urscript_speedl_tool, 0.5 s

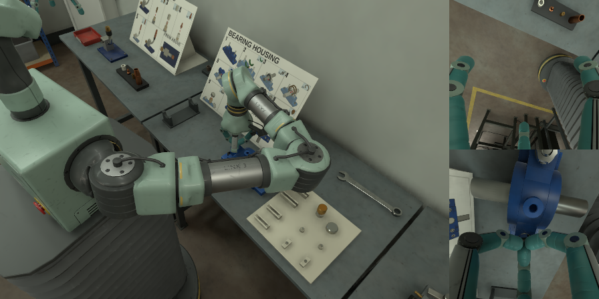R 38 707 647, 0 100 0, -93 0 -36, 4, tips 0 -11 129, 9 5 130, -7 4 130. L -585 468 1065, 0 100 0, 100 0 4, 142, tips 0 82 147, 71 -41 147, -71 -41 147. Base. Camera 792, 0 75 67, 100 0 0

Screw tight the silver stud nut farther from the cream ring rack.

speedl(in_tool([0.000, 0.000, 0.000, 0.00, 0.00, 0.29]), a=5) # right
rq_move(255) # right
set_thumb([0.000, -0.002, 0.000]) # right
set_index([-0.001, -0.001, -0.001]) # right
set_middle([0.000, 0.000, 0.000]) # right
speedl(in_tool([0.000, 0.000, 0.000, 0.00, 0.00, 0.00]), a=5) # left
rq_move(0) # left
set_thumb([0.000, 0.000, 0.000]) # left
set_index([0.000, 0.000, 0.000]) # left
set_middle([0.000, 0.000, 0.000]) # left
set_base([0.000, 0.000, 0.000])
